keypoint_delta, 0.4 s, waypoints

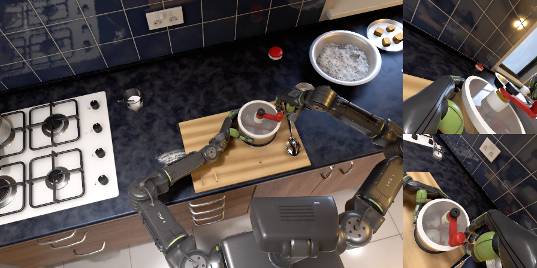R 258 1089 638, -1 100 1, -62 -1 78, 4, tips 14 38 124, 24 57 126, 6 56 126, -10 40 66, -22 39 59. L 135 1196 642, 94 26 23, 24 0 -97, 96, tips 15 27 114, 21 -114 120, 4 -113 121, -12 -112 118, -28 -105 102. Base. Camera 1263, -4 89 45, 100 4 0

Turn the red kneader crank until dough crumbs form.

R450500421503500495497500501t500499500i500499500m500500500r500500500l500500500 L502500500499501499500501499t501499500i500507503m500501500r500500500l500500500 B500500500
